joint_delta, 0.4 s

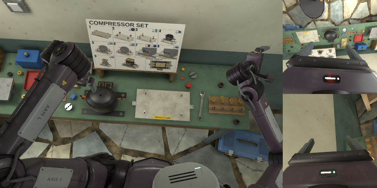R joints 50 35 -45 101 -10 -100 -45, 650 -263 418, 64 -58 -50, -70 -17 -70, 110. L joints 15 144 2 114 -84 56 111, 327 393 549, 0 0 -100, 0 100 0, 110. Torso joints 900. Base. Camera 90 107 1339, 31 8 -95, 25 -97 0

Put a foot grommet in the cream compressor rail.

R499501501504500498500500 L504500498502498500499500 B518505516
